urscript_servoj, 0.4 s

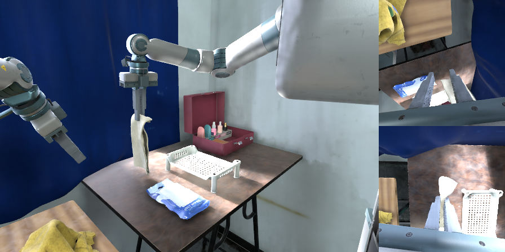R joints 64 32 -65 96 65 -101 79, 647 -183 260, 7 -2 -100, -38 -92 0, 9. L joints 73 39 -92 94 -87 49 -61, 643 91 211, 9 -54 -84, 93 -25 26, 39. Torso joints 878. Base. Camera 70 454 461, 47 -84 -27, -87 -49 1
servoj([1.1202, 0.5537, -1.1307, 1.6779, 1.1279, -1.7667, 1.3744]) # right
rq_move(237) # right
servoj([1.2667, 0.6849, -1.5983, 1.6375, -1.5240, 0.8554, -1.0635]) # left
rq_move(178) # left
set_torso([0.878])
set_base([0.000, 0.000, 0.0000])

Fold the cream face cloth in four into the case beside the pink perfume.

servoj([1.2305, 0.6956, -1.2004, 1.8047, 1.2722, -1.7761, 1.5846]) # right
rq_move(246) # right
servoj([1.2672, 0.6848, -1.5985, 1.6383, -1.5247, 0.8555, -1.0623]) # left
set_base([0.000, 0.000, -0.0001])
